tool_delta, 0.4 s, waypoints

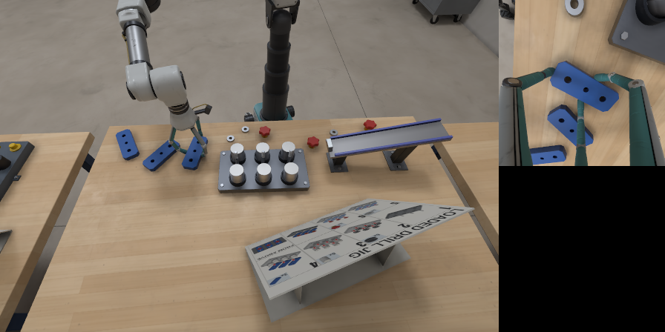R -220 663 508, 0 100 0, -18 0 -98, 78, tips 0 -67 200, 32 16 199, -30 15 199. Base. Camera 679, -2 84 54, 100 3 0

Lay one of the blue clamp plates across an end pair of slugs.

R500499456500500500485t500514500i468491492m531494492 B500500500
